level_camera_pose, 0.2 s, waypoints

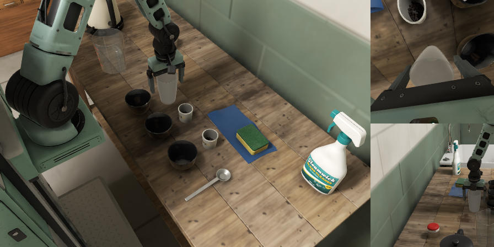R -64 743 809, 0 100 0, -87 0 -49, 104. Camera 818, 0 77 64, 100 0 0
R484686452500600500413500451104

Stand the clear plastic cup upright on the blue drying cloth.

R484686452500600500413500451101
